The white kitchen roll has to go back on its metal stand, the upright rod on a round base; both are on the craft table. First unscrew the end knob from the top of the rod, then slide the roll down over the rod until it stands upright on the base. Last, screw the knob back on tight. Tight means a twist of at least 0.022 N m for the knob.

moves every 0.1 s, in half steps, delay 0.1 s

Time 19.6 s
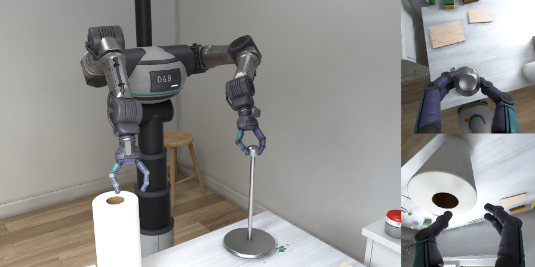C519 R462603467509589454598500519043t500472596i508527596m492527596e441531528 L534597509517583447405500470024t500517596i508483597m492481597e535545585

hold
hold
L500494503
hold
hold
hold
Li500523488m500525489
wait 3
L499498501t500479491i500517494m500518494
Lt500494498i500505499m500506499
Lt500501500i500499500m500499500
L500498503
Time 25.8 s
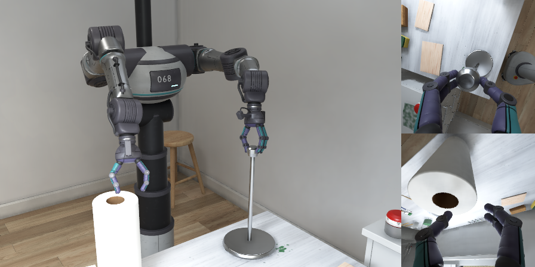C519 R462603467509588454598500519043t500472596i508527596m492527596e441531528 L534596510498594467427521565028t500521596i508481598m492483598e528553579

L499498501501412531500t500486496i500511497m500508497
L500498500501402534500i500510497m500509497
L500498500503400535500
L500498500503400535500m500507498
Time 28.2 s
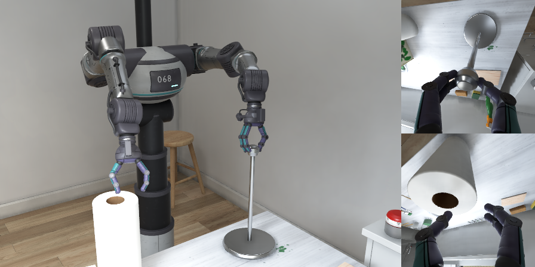C519 R462603467509588454598500519043t500472596i508527596m492527596e441531528 L534595510498594467581521555025t500517595i508481598m492482597e526549579

hold
L499500501
hold
Lm500512496
Lt500495499i500506498m500506498
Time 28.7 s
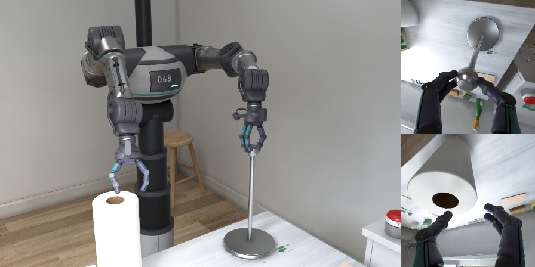C519 R462603467509588454598500519043t500472596i508527596m492527596e441531528 L534595510498594467578522558027t500518595i508479598m492480598e526549578

Lt500499500i500500501m500499500
Lt500501500i500499500
hold
Lt500501500i500499500m500500499
Lt500501500i500499500m500499500
Lt500505500i500495500m500495500
Lt500508500i500495499m500493499
Lm500495499
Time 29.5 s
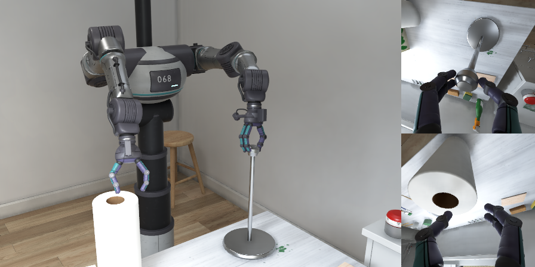C519 R462603467509588454598500519043t500472596i508527596m492527596e441531528 L534595510498594467578522558034t500522595i508477598m492477598e526549579

Lt500503500m500498499
Lt500501501
hold
L500500500498522493500
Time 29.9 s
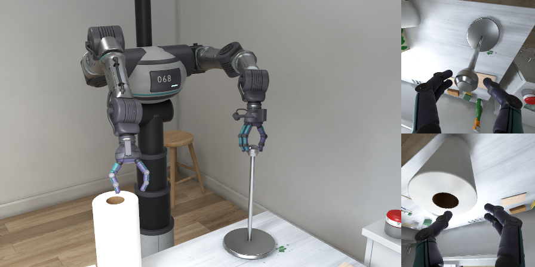C519 R462603467509588454598500519043t500472596i508527596m492527596e441531528 L534595510498594467578522558042t500527596i508474597m492474597e526549579

L500500500498560479500
L499498501497588468500
L499498501497598465500i500501500
L500498500497600465500
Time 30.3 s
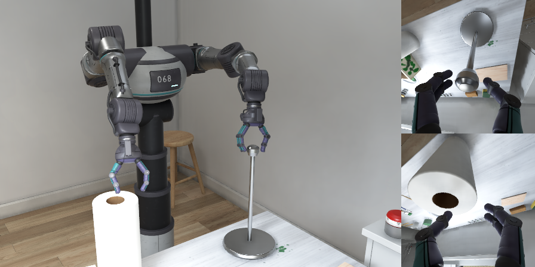C519 R462603467509588454598500519043t500472596i508527596m492527596e441531528 L534595510498594466600505507042t500527596i508474597m492474597e527550579

L500500500497600465500
L500500500497600465500
L500500500499600463500
L500500500499600463500
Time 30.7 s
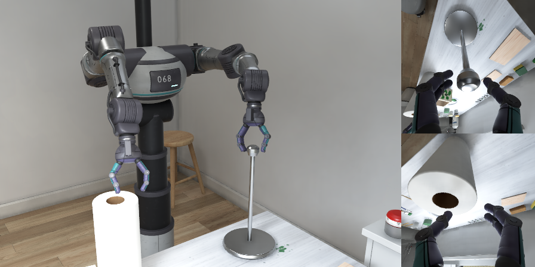C519 R462603467509588454598500519043t500472596i508527596m492527596e441531528 L534595510498594467577480439042t500527596i508474597m492474597e527551579

L499498501497600465500
L499498501497600465500
L500498500496600463500
L500500500496600463500
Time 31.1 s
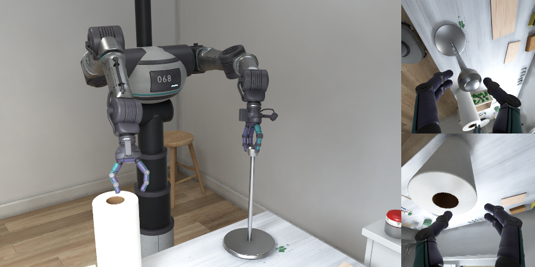C519 R462603467509588454598500519043t500472596i508527596m492527596e441531528 L534595510498594466510467406042t500527596i508474597m492474597e527551579

L500500500497600465500
L500500500497600465500
L499500501497600465500
L500500503499600463500
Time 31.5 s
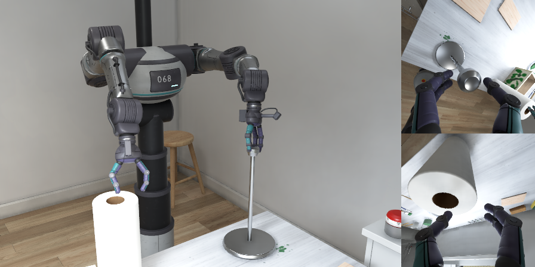C519 R462603467509588454598500519043t500472596i508527596m492527596e441531528 L534595510498594466437472427042t500527596i508474597m492474597e528552579

L500498500499600463500
L500498500497600465500
L500500500497600465500
L500500500497600465500
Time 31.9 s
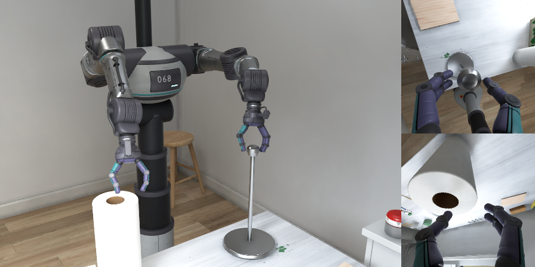C519 R462603467509588454598500519043t500472596i508527596m492527596e441531528 L534595510498594466401494490042t500527596i508474597m492474597e528553579

L499500501497600465500
L499498501499578472500
L501498501499540486500
hold
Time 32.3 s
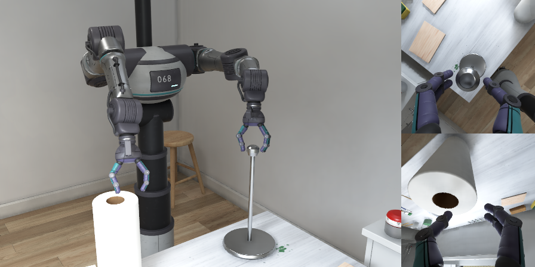C519 R462603467509588454598500519043t500472596i508527596m492527596e441531528 L534595510498594467410513542042t500527596i508474597m492474597e528553579

L500500500
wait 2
Lt500497500i500503500m500503500
Lt500495500i500505500m500505500
Lt500495500i500505500
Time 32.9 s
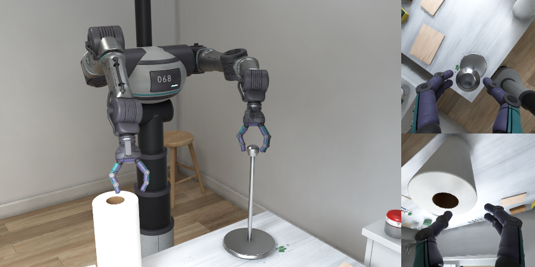C519 R462603467509588454598500519043t500472596i508527596m492527596e441531528 L534595510497594466410513543038t500525596i508476597m492476597e528553579

Lt500495500i500505500m500505500
Lt500495500i500505500m500505500
Lt500495500i500505500m500505500
Lt500499500i500505500m500505500
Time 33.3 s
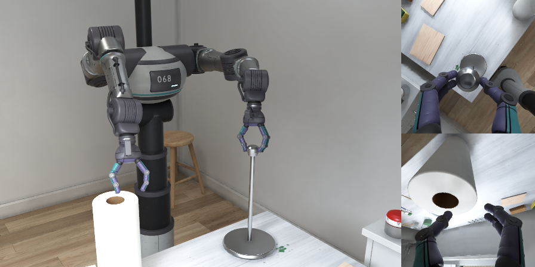C519 R462603467509588454598500519043t500472596i508527596m492527596e441531528 L534595510497594466410513543029t500520596i508481597m492481597e528553579

Li500500499m500505500
L500500500500478506500t500497499i500502499m500501500
L499500501502440521500t500491498i500505499m500503499
L499498501503412532500t500487496i500509498m500506498
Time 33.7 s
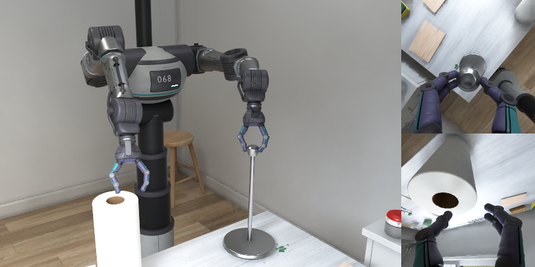C519 R462603467509588454598500519043t500472596i508527596m492527596e441531528 L534595510498594467403506524027t500520596i508481597m492482597e528553579

L500498500503402535500t500486496i500510498m500508498
L500498500501400534500m500508498e500490503
L500500500503400535500i500508498
L501500501501398537500
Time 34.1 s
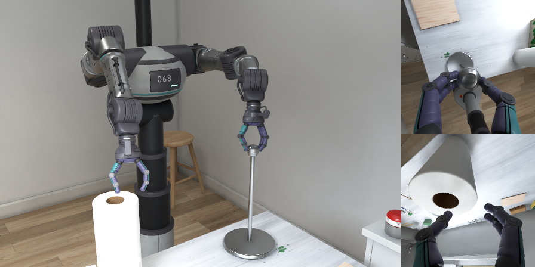C519 R462603467509588454598500519043t500472596i508527596m492527596e441531528 L534595510498594467413482454025t500520596i508483596m492484596e527552579

L501500501501398537500
L500498500501400537500
L500498500501400537500i500506499m500506499
L500498500501400537500
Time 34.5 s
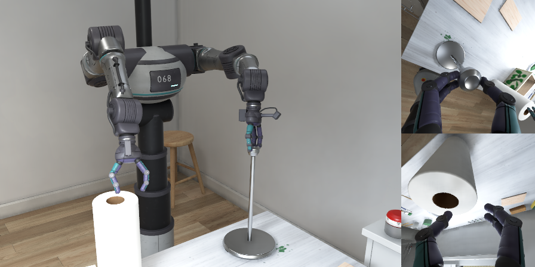C519 R462603467509588454598500519043t500472596i508527596m492527596e441531528 L534595510498594467473468409026t500521597i508483596m492484596e527551579

L501498501501400537500
L501498501501400537500
L503498500500400535500
L500500500500400535500
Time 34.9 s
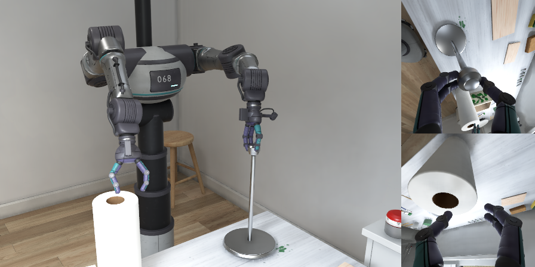C519 R462603467509588454598500519043t500472596i508527596m492527596e441531528 L534595510498594467548472417026t500520597i508482596m492484596e527551579

L500500500501400537500
L501500501503400535500
L501500501503400535500
L500500503503400535500i500510499m500507498
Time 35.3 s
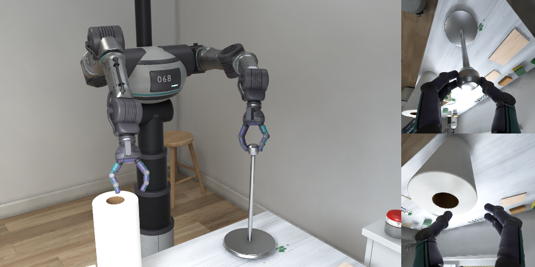C519 R462603467509588454598500519043t500472596i508527596m492527596e441531528 L534595509498594466596492472025t500518596i508481597m492483597e527550579

L500502503501400537500
L499502501501400537500i500511497m500509497e496492499
L499500501503400538500
L497500503503422530500
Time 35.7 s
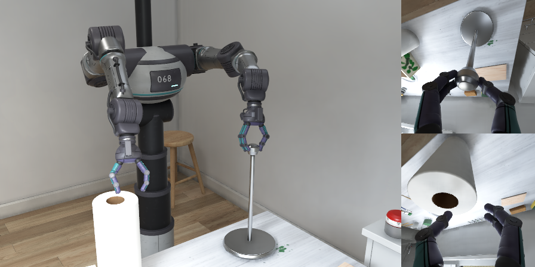C519 R462603467509588454598500519043t500472596i508527596m492527596e441531528 L534595509498594466588517543025t500517596i508481598m492482597e526549579

L497500503502460515500
Lt500490497i500512496m500511496
hold
hold
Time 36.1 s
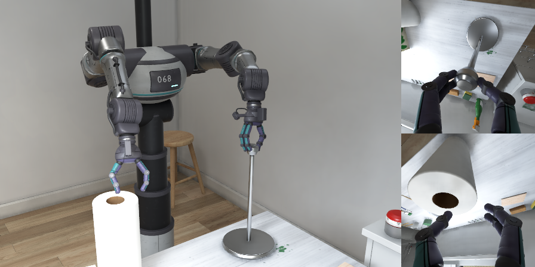C519 R462603467509588454598500519043t500472596i508527596m492527596e441531528 L534595510498594467578522558025t500517595i508480598m492481597e526549578

Lt500495499i500507498m500506498
Lt500500501i500500501m500500501
Lt500501500i500499500m500499500
Lt500501500
Lt500501499i500500499m500500499
Lt500501499i500499499
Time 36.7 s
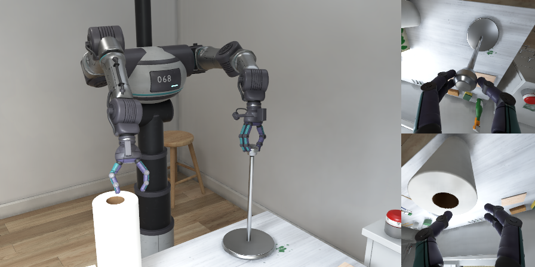C519 R462603467509588454598500519043t500472596i508527596m492527596e441531528 L534595510498594467578522558030t500519596i508478598m492478598e526549578

Lt500505500i500496499m500497499
Lt500507500i500495499m500495499
Lt500506501i500497500
Lt500504501m500498500
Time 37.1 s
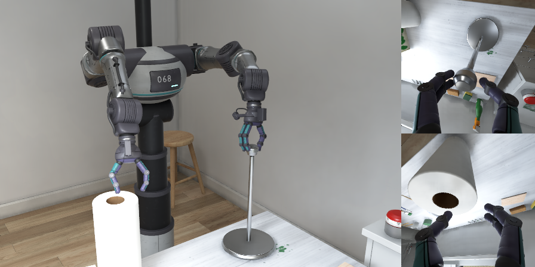C519 R462603467509588454598500519043t500472596i508527596m492527596e441531528 L534595510498594467578522558038t500523595i508474597m492475597e526549579

hold
Lm500501500
hold
L497500497
L497500497500522492500
L499500499498560479500
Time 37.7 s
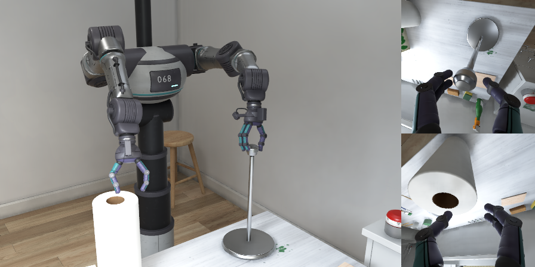C519 R462603467509588454598500519043t500472596i508527596m492527596e441531528 L534595509498594467579522557041t500526596i508474597m492474597e525549578

L500498500496588469500
L500498500497598465500
L499498501499600463500
L499500501499600463500
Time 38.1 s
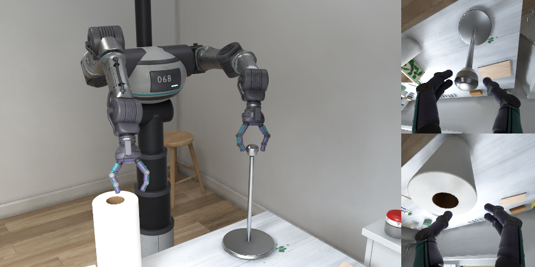C519 R462603467509588454598500519043t500472596i508527596m492527596e441531528 L534595509498594466600502498041t500526596i508474597m492474597e526550578

L500500500497600465500
L500500500497600465500
L500500500497600465500
L499498501497602465500
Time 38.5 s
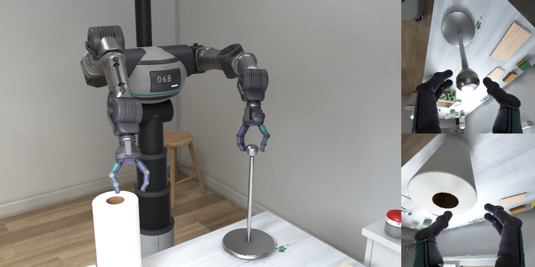C519 R462603467509588454598500519043t500472596i508527596m492527596e441531528 L534595509498594466570477433041t500526596i508474597m492474597e526551578

L500498500499600463500
L500498500499600463500
L500500500497600465500
L499500501497600465500
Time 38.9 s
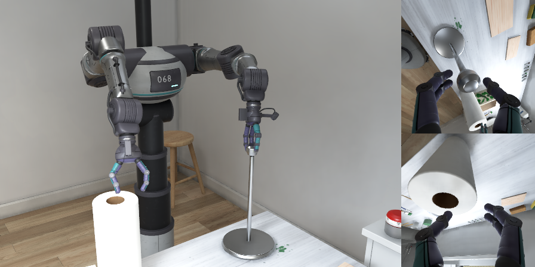C519 R462603467509588454598500519043t500472596i508527596m492527596e441531528 L534595509498594467500467406041t500526596i508474597m492474597e526551578

L499500501497600465500
L500500500497600465500
L500500500497600465500
L500498500497600465500
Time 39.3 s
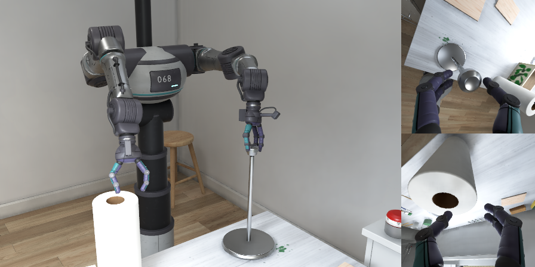C519 R462603467509588454598500519043t500472596i508527596m492527596e441531528 L534595509498594467430475433041t500526596i508474597m492474597e526552579

L501498501497600465500
L500498500497600465500
L500500500497600465500
L499500501497600465500
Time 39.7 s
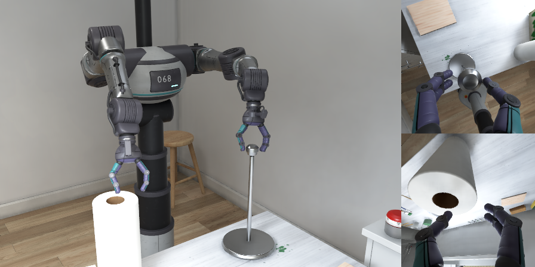C519 R462603467509588454598500519043t500472596i508527596m492527596e441531528 L534595509498594466400497499041t500526596i508474597m492474597e526553578

L499500501497580470500
L500498500498540485500
hold
hold
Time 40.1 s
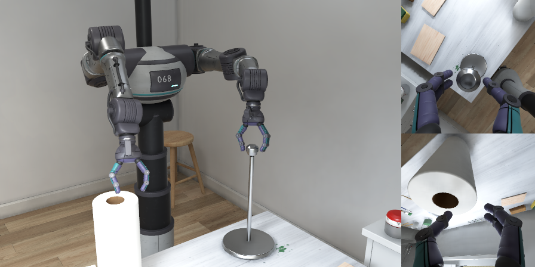C519 R462603467509588454598500519043t500472596i508527596m492527596e441531528 L534595509498594466411514543041t500526596i508474597m492474597e527553579

Lt500498500i500502500m500502500
Lt500495500i500505500m500505500
Lt500495500
Lt500495500i500505500m500505500
Lt500495500i500506500m500505500
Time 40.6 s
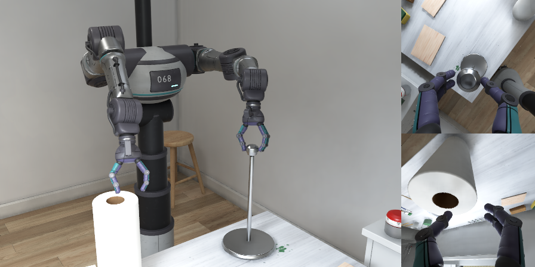C519 R462603467509588454598500519043t500472596i508527596m492527596e441531528 L534595509498594466410513542033t500522596i508478597m492478597e527553579

Lt500500499i500506500m500505500
Li500506499m500505500
L501500501i500502499m500505500
L499500501500494503500m500505500
L499500501502460515500t500498500i500503499m500501499
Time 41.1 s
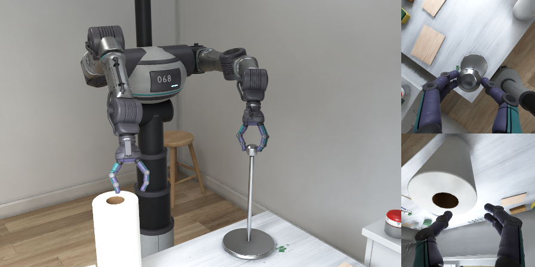C519 R462603467509588454598500519043t500472596i508527596m492527596e441531528 L534595509498594466410513542029t500523596i508482597m492483597e527553579

L499498501503422530500t500493499i500506498m500504498
L499498501503402535500t500490498i500509498m500507498
L500498500503400535500t500492499i500507499m500507499
L500500500503400535500m500506499
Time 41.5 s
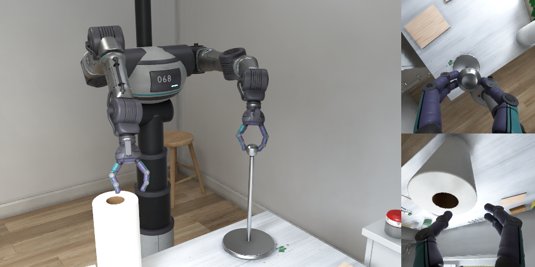C519 R462603467509588454598500519043t500472596i508527596m492527596e441531528 L534594509497594466401493488026t500521596i508484596m492484596e527552579

L500500500503398535500i500506499m500506499
L500500500501398537500t500490497m500507498
L499500499501398537500t500488496i500507498
L500500500501398537500e497492497
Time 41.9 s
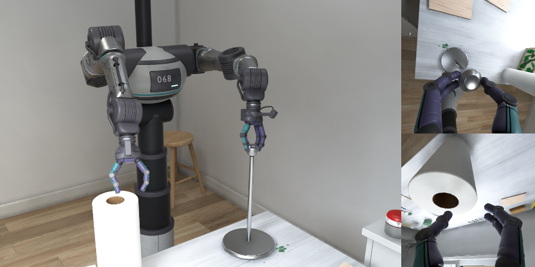C519 R462603467509588454598500519043t500472596i508527596m492527596e441531528 L534594509498594466440472425027t500522596i508485596m492484596e527552579

L501498499501398537500
L501498499501398537500
L501500499501398537500
L501500501501398537500
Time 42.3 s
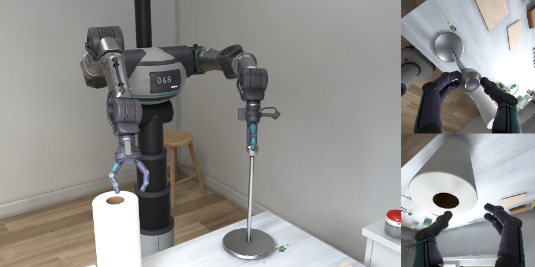C519 R461603467509589454598500519043t500472596i508527596m492527596e441531528 L534594509498594467514467406027t500522596i508484596m492484596e526551578

L501498501501398537500
L503498500503398535500
L501500499503400535500
L501500501500400535500
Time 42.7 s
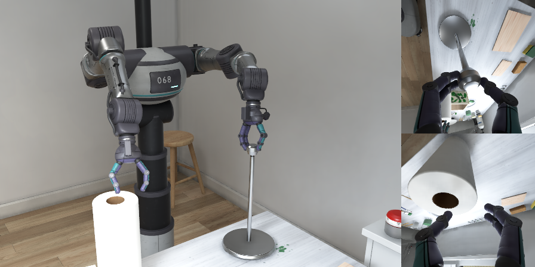C519 R462603467509588454598500519043t500472596i508527596m492527596e441531528 L534594509498594467580482443026t500521595i508484596m492484597e525551578

L501500501501402534500i500509498m500509497
L501500501501422523500
L500500503500446508500t500492499i500510498m500511497
L500500503499458501500
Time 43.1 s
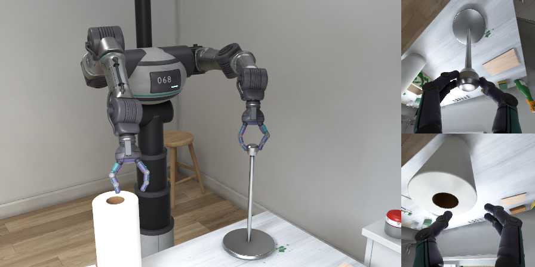C519 R462603467509588454598500519043t500472596i508527596m492527596e441531528 L534594509501594466600500501025t500519595i508483597m492482597e525549578

L500500503500460500500
L500500500501460501500
L500502500500460500500
L500502500500460500500
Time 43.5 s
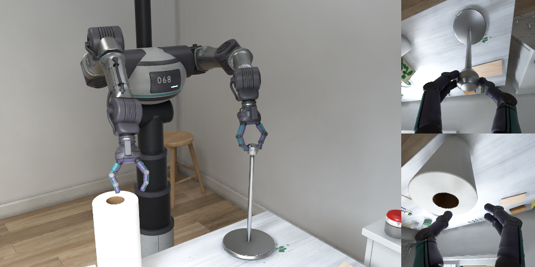C519 R461603467509588454598500519043t500472596i508527596m492527596e441531528 L533594509510594468595500530025t500519595i508483597m492483597e523547578

L501502501500460500500
L501502501500460500500
L501500501500464500500
L501498501500478500500
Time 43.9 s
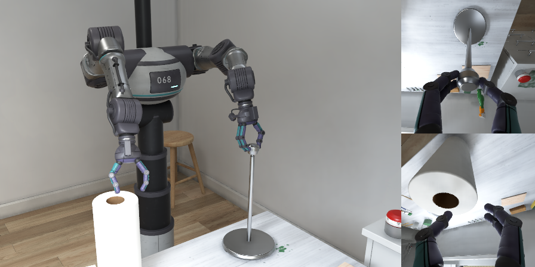C519 R461603467509588454598500519043t500472596i508527596m492527596e441531528 L533594509519594472582500557025t500519596i508483597m492483597e519548576

L501496501
L501494501
hold
hold
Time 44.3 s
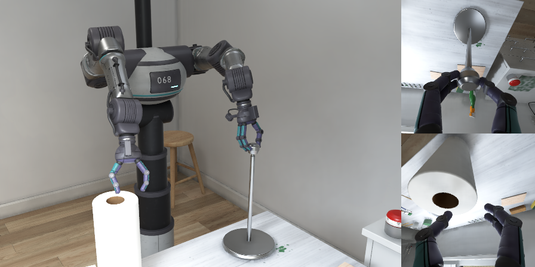C519 R462603467509588454598500519043t500472596i508527596m492527596e441531528 L534593509521594473579500562025t500520596i508484597m492483597e519548576

hold
R501522501 L501496501
R500544503 L501492501
R500548503 L501486501
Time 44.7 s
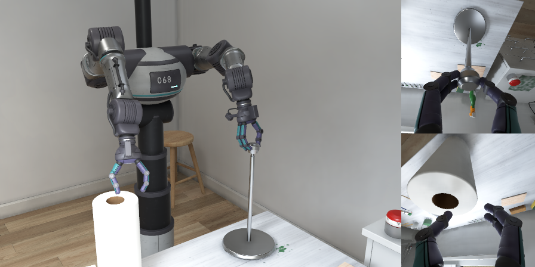C519 R462606467509589454598500519043t500472596i508527596m492527596e442534527 L534593509521594473579500562025t500520596i508484597m492483597e519547576

R500538500 L500484500
R500522500 L499484501t500490497m500509498
L499484501
L500488500
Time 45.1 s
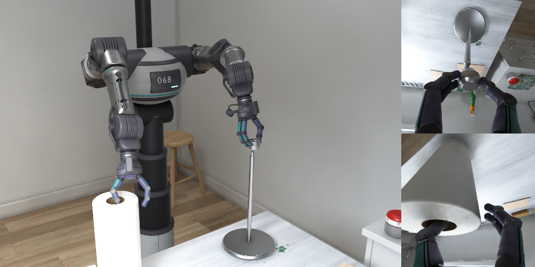C519 R462613467509588454598500519043t500472596i508527596m492527596e443538526 L534590509521594473579500562025t500521596i508485597m492484597e519546576

hold
hold
hold
Rt500504499i500497500m500497500 L509482514t500485495i500511496m500511496
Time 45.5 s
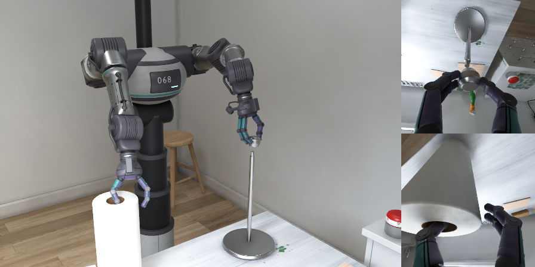C519 R462613467509588454598500519043t500472596i508527596m492527596e443538526 L534589509521594473579500562025t500521596i508485597m492484597e518546576

Rt500505499i500495500m500495500 L520468532t500484494i500512495m500512495
Rt500505500 L539472558t500482493i500514495m500514495e559426552
Rt500505500i500495500m500495500 L553488579
Rt500504500i500495500m500495500 L559496593
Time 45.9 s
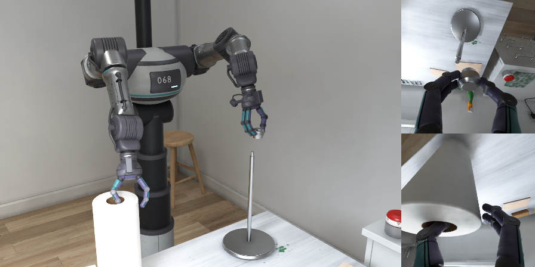C519 R462613467509588454598500519035t500477596i508523596m492523596e443538525 L540584517521594473579500562024t500520596i508485597m492484597e529533586

Rt500505500i500495500m500495500 L559498595
Rt500504500i500495500m500495500 L559496595
Rt500504500i500500501m500495500 L559496593
Rt500503500i500498500m500498500 L551498580
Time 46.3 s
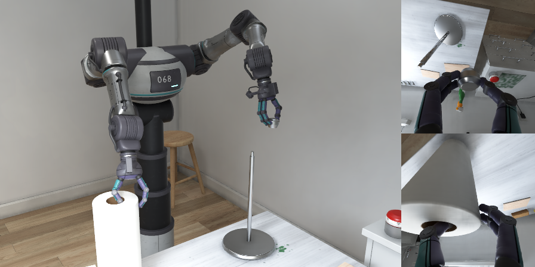C519 R462613467509588454598500519027t500481596i508520597m492519597e443538525 L553583537521594473579501562024t500520596i508485597m492484597e541525604

Rt500509497i500493498m500494498 L541498565
Rt500515494i500487496m500489496 L524498539
Rt500516494i500486496m500487496
Rt500516494i500486496m500486496
